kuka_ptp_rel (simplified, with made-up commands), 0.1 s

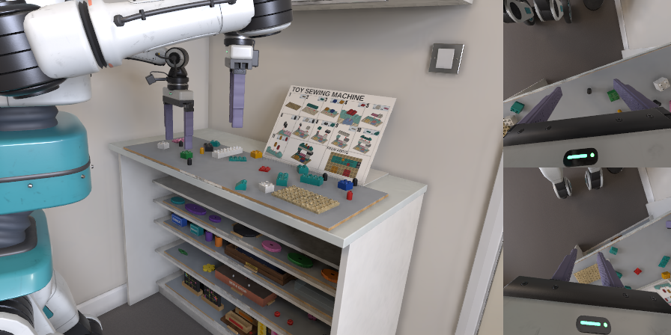R joints 105 12 -89 82 -76 96 -88, 465 -13 234, 0 -1 -100, 37 93 0, 50. L joints 100 64 -108 99 -87 81 -140, 459 361 98, 0 0 -100, -10 100 0, 128. Torso joints 356. Base. Camera 51 -771 395, 50 81 -30, 86 -51 5

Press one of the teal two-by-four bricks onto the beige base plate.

R: PTP_REL {A1 -0.29, A2 -0.25, A3 -0.36, A4 0.51, A5 -0.13, A6 -0.79, A7 4.67}
